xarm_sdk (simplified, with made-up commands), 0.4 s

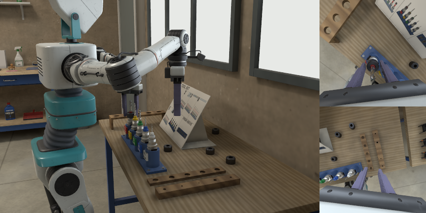R 350 -411 293, 0 0 -100, -50 -87 0, 40. L 381 142 143, 0 0 -100, 67 -74 0, 54. Base. Camera -201 -1365 580, 44 87 -24, 89 -45 -1
right.set_servo_cartesian([350.0, -410.8, 293.1, 180.0, 0.2, -30.1])
right.set_gripper_position(268)
left.set_servo_cartesian([381.1, 141.5, 143.2, 179.9, 0.0, 42.2])
left.set_gripper_position(359)
base.move(0.0, 0.0, 0.0)

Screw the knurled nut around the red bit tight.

right.set_servo_cartesian([349.9, -410.8, 293.1, 180.0, 0.2, -30.1])
left.set_servo_cartesian([381.2, 141.2, 143.2, 180.0, -0.1, 42.1])
left.set_gripper_position(93)
